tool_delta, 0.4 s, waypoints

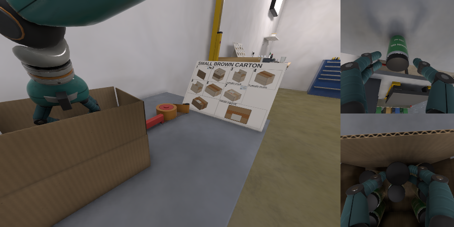R -252 159 276, -31 87 38, 77 0 64, 42, tips 0 -30 145, 12 29 147, -12 29 146. L -784 205 -34, -16 95 -27, 85 -1 -53, 65, tips 0 42 145, 12 -40 147, -12 -40 147. Base. Head 0 26. Camera 1073, 0 44 90, 100 0 0

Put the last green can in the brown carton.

R479500538500500500485t500512497i500490498m500490498 L500500501500500500501t500500500i500500500m500500500 B500500500 E502499
